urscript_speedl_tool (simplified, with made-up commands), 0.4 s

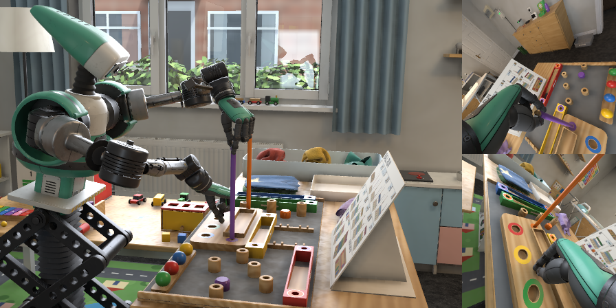R -25 507 1607, 12 99 8, 79 -14 59, 0, tips 8 46 123, 18 48 125, 7 43 74, -10 41 66, -22 39 60. L 11 262 1459, -1 100 0, -66 -1 75, 0, tips 7 -37 125, 24 -55 127, 6 -45 69, -10 -42 62, -22 -40 56. Base. Camera 549, 0 19 98, 100 -1 0

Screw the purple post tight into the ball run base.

right: speedl(in_tool([0.000, 0.000, 0.000, 0.00, 0.00, 0.00]), a=5)
right: rq_move(255)
right: set_thumb([0.000, 0.000, 0.000])
right: set_index([0.000, 0.000, 0.000])
right: set_middle([0.000, 0.000, 0.000])
right: set_ring([0.000, 0.000, 0.000])
right: set_little([0.000, 0.000, 0.000])
left: speedl(in_tool([0.001, -0.001, 0.002, 0.00, 0.00, 0.00]), a=5)
left: rq_move(243)
left: set_thumb([0.005, 0.019, 0.000])
left: set_index([-0.001, -0.020, 0.000])
left: set_middle([0.000, 0.000, 0.000])
left: set_ring([0.000, 0.000, 0.000])
left: set_little([0.000, 0.000, 0.000])
set_base([0.000, 0.000, 0.000])
